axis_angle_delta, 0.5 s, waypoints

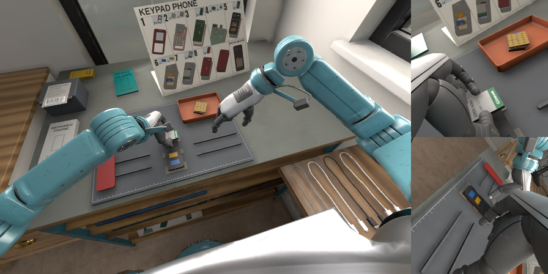R 419 -173 100, 11 0 -99, 0 100 0, 51, tips 15 1 124, 15 92 125, 6 43 74. L 477 -1 39, -5 -37 -93, -100 2 4, 17, tips 17 -24 107, 17 -68 108, 6 -45 63. Base. Camera 142 -20 480, 56 -16 -81, -28 -96 0

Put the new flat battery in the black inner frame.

right position: 0.0 0.0 0.0; gripper: 5.1; thumb: 0.1 0.0 0.0; index: 0.0 0.0 0.0; middle: 0.0 0.0 0.0
left position: -3.0 0.1 0.1; rotation: -0.02 0.05 -1.00 38.5; gripper: 0.2; thumb: 0.1 -0.6 -0.2; index: 0.1 0.7 -0.3; middle: 0.0 0.0 0.0
